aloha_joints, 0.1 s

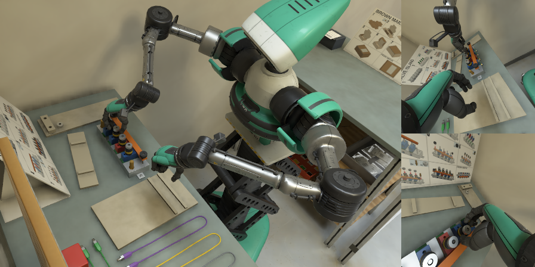R joints 109 45 -110 112 63 -95 122, 499 -204 951, 1 1 -100, 58 -81 0, 30, tips 15 24 125, 24 69 125, 6 69 126, -10 40 66, -21 39 59. L joints 116 57 -109 114 114 -49 -25, 446 92 1012, 1 -1 -100, -28 96 -1, 34, tips 15 -23 124, 23 -71 125, 6 -71 125, -10 -40 66, -21 -39 60. Torso joints 260. Base. Camera 800 638 1801, -46 -57 -68, -85 50 16
[2.033, 0.989, -1.897, 1.989, 1.990, -0.851, -0.437, 0.35, 0.015, -0.023, 0.124, 0.023, -0.071, 0.125, 0.006, -0.071, 0.125, -0.010, -0.040, 0.066, -0.021, -0.039, 0.060, 1.910, 0.783, -1.927, 1.960, 1.096, -1.660, 2.132, 0.31, 0.015, 0.024, 0.125, 0.024, 0.069, 0.125, 0.006, 0.069, 0.126, -0.010, 0.040, 0.066, -0.021, 0.039, 0.059, 0.260, 0.000, 0.000, 0.000]

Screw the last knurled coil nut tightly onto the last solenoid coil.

[2.030, 0.989, -1.898, 1.989, 1.989, -0.849, -0.438, 0.35, 0.015, -0.022, 0.124, 0.023, -0.071, 0.125, 0.006, -0.071, 0.125, -0.010, -0.040, 0.066, -0.022, -0.039, 0.059, 1.933, 0.786, -1.925, 1.952, 1.119, -1.669, 2.118, 0.31, 0.015, 0.024, 0.125, 0.024, 0.068, 0.125, 0.006, 0.070, 0.125, -0.010, 0.040, 0.066, -0.021, 0.039, 0.059, 0.261, 0.000, 0.000, 0.000]
